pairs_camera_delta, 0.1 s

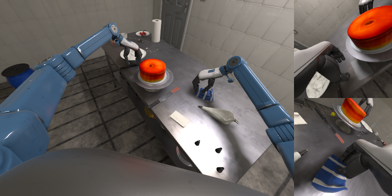R 410 -65 894, 0 66 75, -88 -35 31, 28, tips 21 42 176, 29 91 178, 6 91 178, -18 92 172, -39 95 155. L -113 -299 961, 1 67 75, -91 30 -27, 60, tips 21 -26 177, 30 -107 178, 6 -107 178, -18 -108 172, -39 -110 155. Camera 652, 0 -66 -75

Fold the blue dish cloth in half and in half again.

R: position x=-1 y=+2 z=+2 rotation rx=+0.1 ry=-0.2 rz=-0.2 grip=+1 thumb thumb_x=+0 thumb_y=+0 thumb_z=+0 index index_x=+1 index_y=+0 index_z=+0 middle middle_x=+0 middle_y=+0 middle_z=+0 ring ring_x=+0 ring_y=-1 ring_z=+0 little little_x=+0 little_y=-1 little_z=+0 | L: position x=+0 y=+0 z=+0 grip=+1 thumb thumb_x=+0 thumb_y=+0 thumb_z=+0 index index_x=+0 index_y=+0 index_z=+0 middle middle_x=+0 middle_y=+0 middle_z=+0 little little_x=+0 little_y=+0 little_z=+0
